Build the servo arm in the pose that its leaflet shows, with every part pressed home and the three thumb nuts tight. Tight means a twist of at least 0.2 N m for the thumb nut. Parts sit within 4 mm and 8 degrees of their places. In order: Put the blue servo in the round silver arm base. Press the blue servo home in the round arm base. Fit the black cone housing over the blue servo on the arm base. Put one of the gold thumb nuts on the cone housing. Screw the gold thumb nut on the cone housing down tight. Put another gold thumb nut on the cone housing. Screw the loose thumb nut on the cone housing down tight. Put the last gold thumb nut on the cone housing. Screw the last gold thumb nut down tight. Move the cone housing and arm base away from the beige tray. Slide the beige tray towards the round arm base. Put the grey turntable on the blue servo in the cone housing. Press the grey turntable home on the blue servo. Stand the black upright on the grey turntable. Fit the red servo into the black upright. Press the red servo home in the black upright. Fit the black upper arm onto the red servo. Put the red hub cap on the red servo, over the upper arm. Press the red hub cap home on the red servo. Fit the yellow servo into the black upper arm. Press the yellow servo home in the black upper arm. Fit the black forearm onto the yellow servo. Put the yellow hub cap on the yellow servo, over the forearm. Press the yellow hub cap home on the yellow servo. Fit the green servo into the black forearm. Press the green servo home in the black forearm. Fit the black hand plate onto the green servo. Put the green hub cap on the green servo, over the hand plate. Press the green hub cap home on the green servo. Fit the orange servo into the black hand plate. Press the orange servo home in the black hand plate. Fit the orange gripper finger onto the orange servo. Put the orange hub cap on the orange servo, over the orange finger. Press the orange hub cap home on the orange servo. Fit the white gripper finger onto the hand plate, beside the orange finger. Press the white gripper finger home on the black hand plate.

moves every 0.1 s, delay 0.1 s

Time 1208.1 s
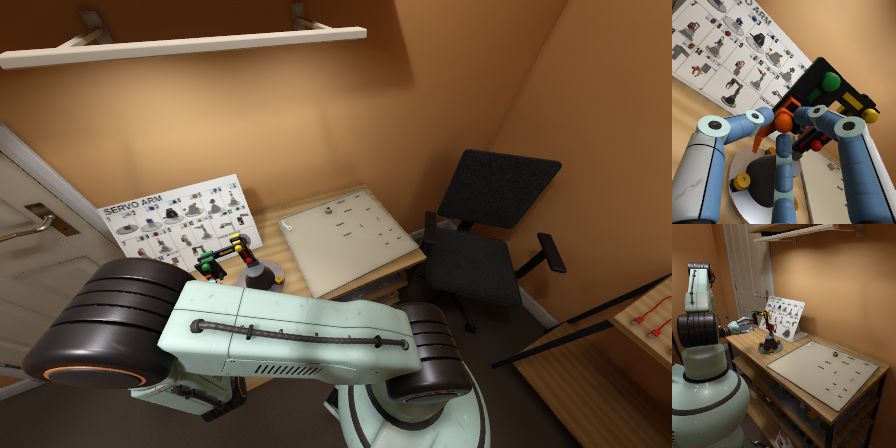C547 R410641319460496591590478539025t500479647i517510647m482510646e441557269 E452548

R506501488
R506501486
R506501485
R506501487
R504500491
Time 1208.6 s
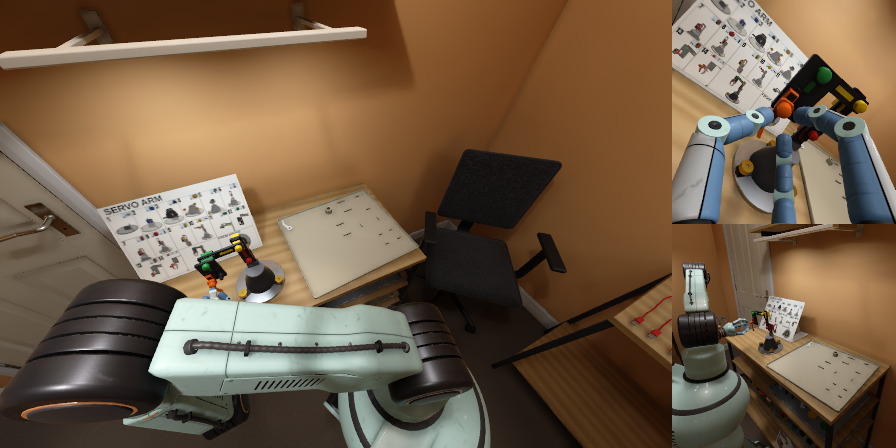C547 R413641312459496591590478539025t500479647i517510647m482510646e441557263 E452548

R502500495
hold
hold
hold
R501500498499500501500t500488500i511506500m490506500
R503500496499501502500t500476500i521512500m479512500
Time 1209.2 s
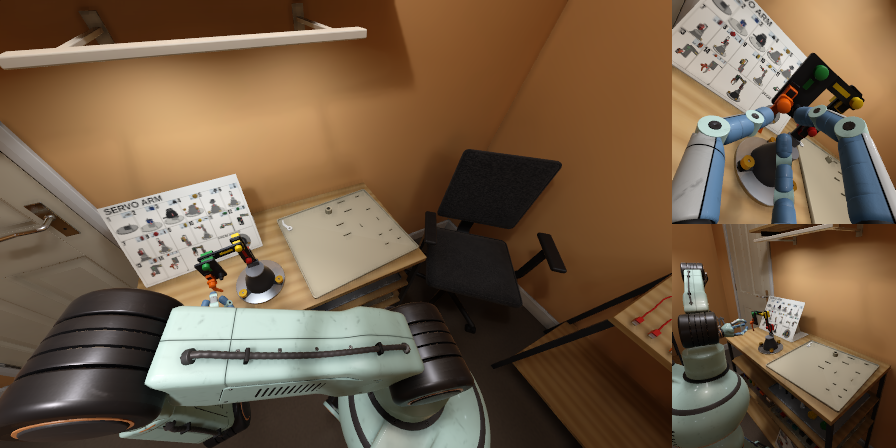C547 R414641310460496591590478539026t500479647i518510647m482510646e442557261 E452548

R505499496497502505500t500477500i521512500m480512500
R506498498495503508500
R506498502494505511500
R505497505493506513500
R505497507492506514500
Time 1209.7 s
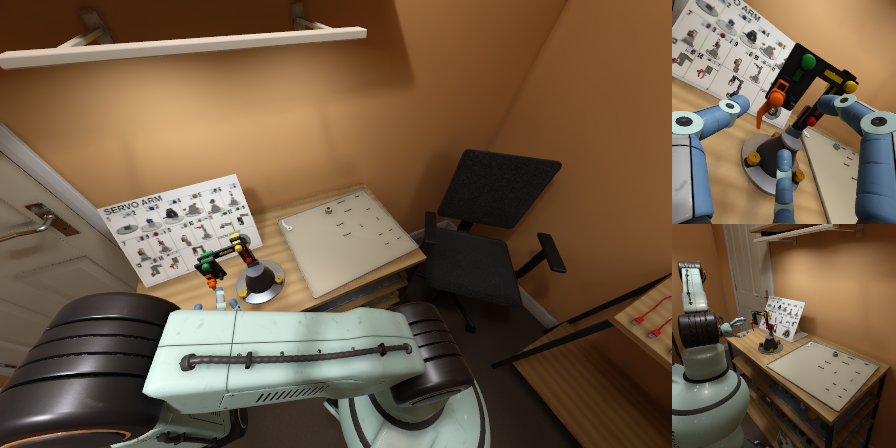C547 R417641310466498594594495534076t500453647i540523647m461523647e443556259 E452548

R505497508492506514500
R505497507492506515500
R505498507492507515500
R505498506493507514500
R505498506493507515500
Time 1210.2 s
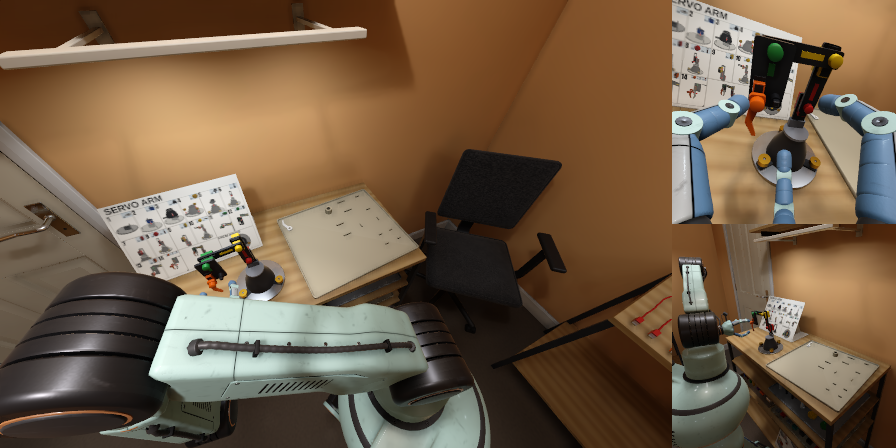C547 R420639314477504597594526521077t500453647i540523647m460523646e445551262 E452548

R505498506494507515500
R505498505494506514500
R505498505494507515500
R505498505494507515500
R505499504494507515500
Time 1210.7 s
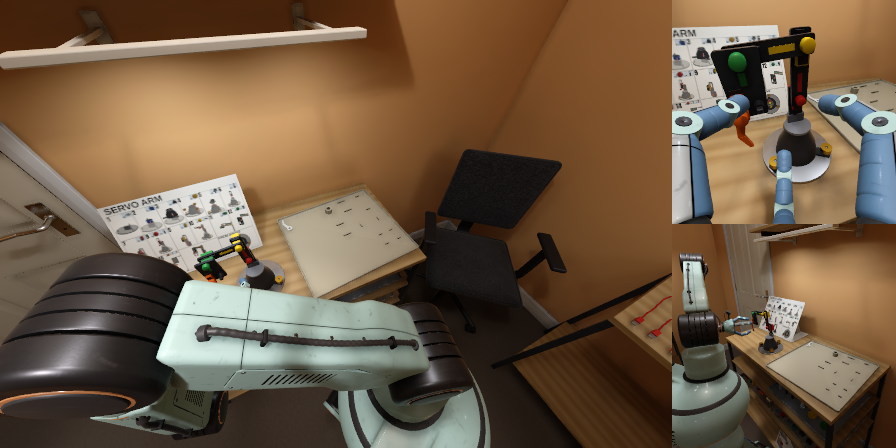C547 R423638317487510599584553505077t500453647i540523647m460523646e447548264 E452548

R504498504494507515500
R504498504495507515500
R505499503495508515500
R505499503495508515500
R504499503495508515500
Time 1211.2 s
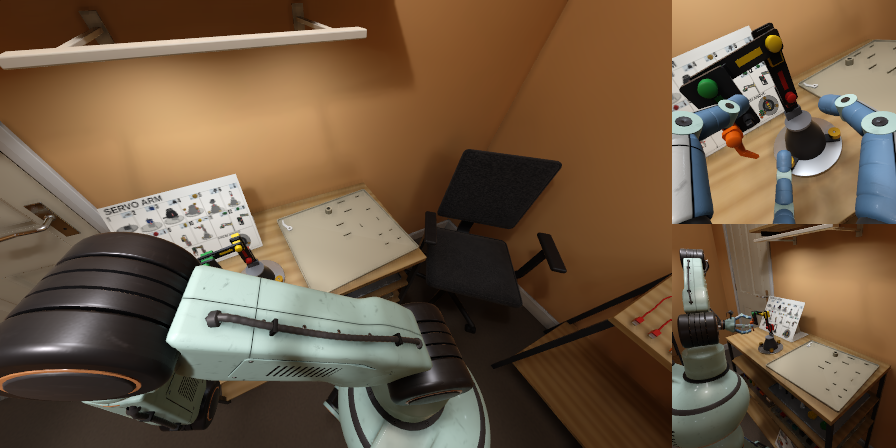C547 R426638319497518598565575489077t500453647i540523647m460523646e449544266 E452548

R504499503495508515500
R504499502496508515500
R504499502496508515500
R504499501496508516500
R504499501496509516500
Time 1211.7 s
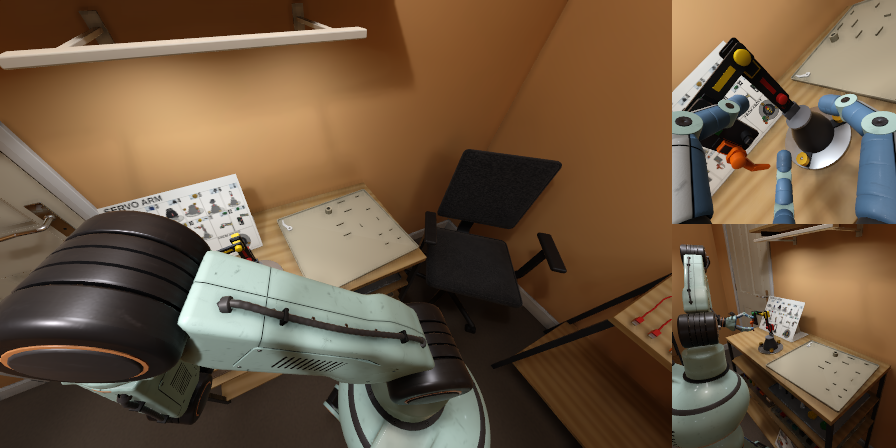C547 R428638320505526596537589474077t500453647i540523647m460523646e452540268 E452548

R503499501496509515500
R503499501496509515500
R503499501497509515500
R502500501497508514500
R502500500497509514500
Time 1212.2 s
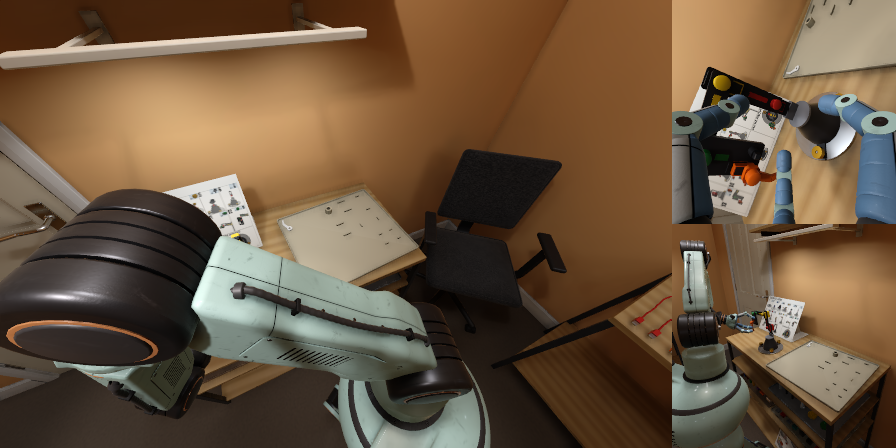C547 R430638320512534593505593465077t500453647i540523647m460523646e455536270 E452548

R502499500497509514500
R502499500497509515500
R502499499497510515500
R502499499497510514500
R501499499498510514500
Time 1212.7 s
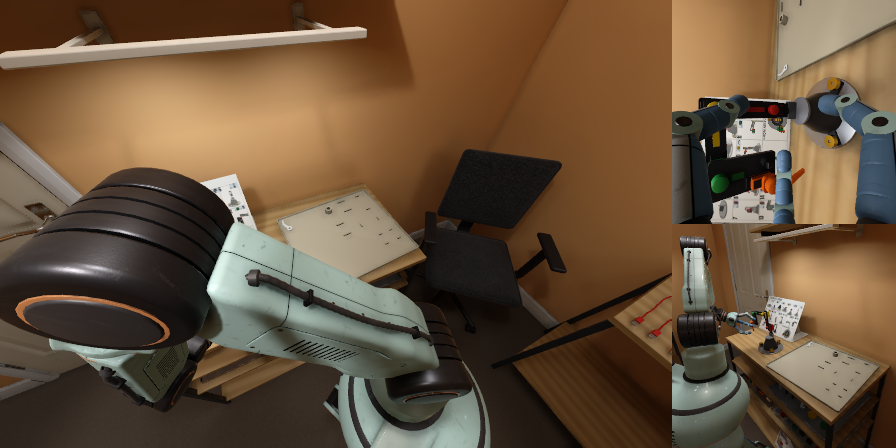C547 R432637320517543588472588462077t500453647i540523647m460523646e458533272 E452548

R501499499498510514500
R501499499497510514500
R501499499498509513500
R500499499499506508500
R500500500499502503500
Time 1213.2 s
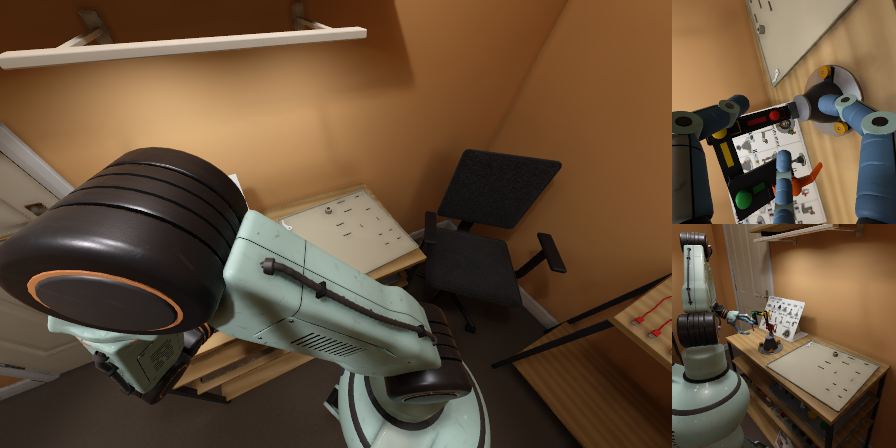C547 R432637319521551584445577467077t500453647i540523647m460523646e462530274 E452548

R500500500
R500500500
R500500500500501501500
R500500499500504506500
R500499498499508511500
